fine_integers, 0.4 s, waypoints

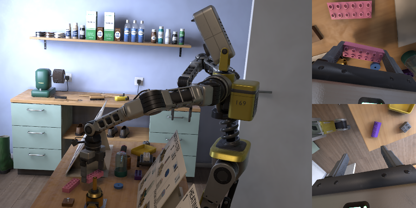R 283 -154 181, 0 0 -100, 98 21 0, 84. L 456 479 59, 1 0 -100, -13 -99 0, 95. Base. Camera -276 1638 706, 36 -90 -23, -92 -38 6
28344,-15445,18094,19761,24409,87,8375,45566,47898,5943,-31319,2087,-78,9485,0,0,0

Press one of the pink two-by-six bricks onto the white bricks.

28330,-15441,18104,19759,24407,92,8375,38698,41817,18587,-31446,-239,14,8486,-1,1,0
